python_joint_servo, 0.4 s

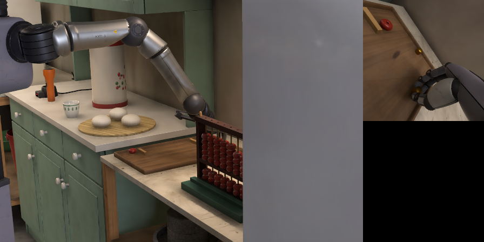R joints 99 26 -18 68 -67 20 63, 541 -433 23, 0 0 -100, 96 -26 0, 8, tips 12 28 104, 21 48 105, 5 49 105, -8 34 50. Torso joints 827. Base. Camera -1053 -1510 628, 77 59 -25, 60 -80 -3
arm.servo_j([1.732, 0.453, -0.306, 1.195, -1.161, 0.348, 1.100])
arm.gripper.move(0.008)
arm.move_thumb(0.012, 0.028, 0.104)
arm.move_index(0.021, 0.048, 0.105)
arm.move_middle(0.005, 0.049, 0.105)
arm.move_ring(-0.008, 0.034, 0.050)
torso.move(0.827)
base.move(0.000, 0.000, 0.000)

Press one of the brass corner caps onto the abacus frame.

arm.servo_j([1.914, 0.448, -0.356, 1.328, -1.268, 0.327, 1.154])
arm.gripper.move(0.000)
arm.move_thumb(0.014, 0.039, 0.101)
arm.move_index(0.019, 0.041, 0.103)
arm.move_middle(0.005, 0.044, 0.103)
arm.move_ring(-0.008, 0.035, 0.048)
